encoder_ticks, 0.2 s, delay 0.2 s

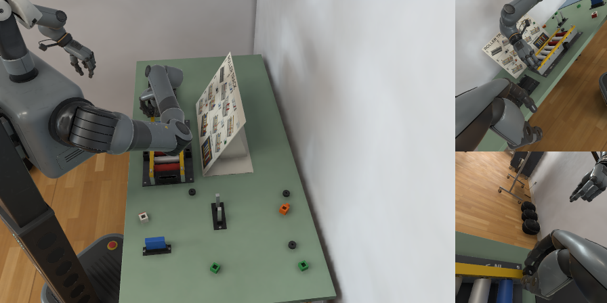R joints 48 14 -55 79 76 -71 -55, 490 119 857, 1 -1 -100, -37 93 -1, 16, tips 17 30 123, 25 62 124, 6 64 124, -14 43 56. L joints 47 113 -75 114 146 -41 -79, 407 416 954, 1 -1 -100, -50 86 -1, 14, tips 17 -25 124, 25 -67 125, 6 -44 75, -13 -41 66. Torso joints 714. Base. Camera -231 -932 1932, 52 46 -72, 67 -74 1
2597,2203,1419,2941,2911,1243,1427,16,17,30,123,25,62,124,6,64,124,-14,43,56,2580,3338,1200,3344,3708,1585,1147,14,17,-25,124,25,-67,125,6,-44,75,-13,-41,66,714,0,0,2048

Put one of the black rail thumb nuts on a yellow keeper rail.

2404,2213,1393,3133,2360,1353,2168,1,19,51,116,24,52,121,6,52,120,-13,43,56,2580,3336,1200,3341,3707,1584,1148,14,17,-25,124,25,-68,125,6,-44,75,-13,-41,66,714,0,0,2048
